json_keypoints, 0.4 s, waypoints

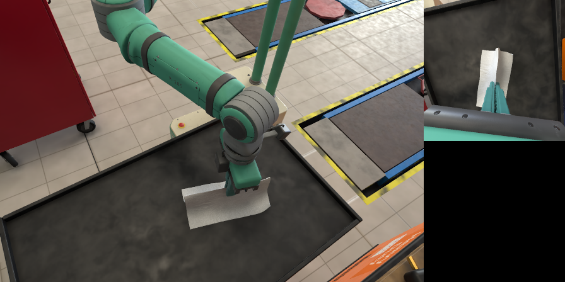R 289 683 976, 0 0 -100, 29 96 0, 2. Camera 505 898 1583, -33 -48 -81, -87 50 6
{"arm": {"points": [289.3, 682.9, 1096.2, 286.1, 672.0, 976.2, 292.5, 693.4, 976.2]}}

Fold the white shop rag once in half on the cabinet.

{"arm": {"points": [292.3, 701.5, 1124.4, 289.3, 690.5, 1004.4, 296.0, 712.7, 1004.4]}}
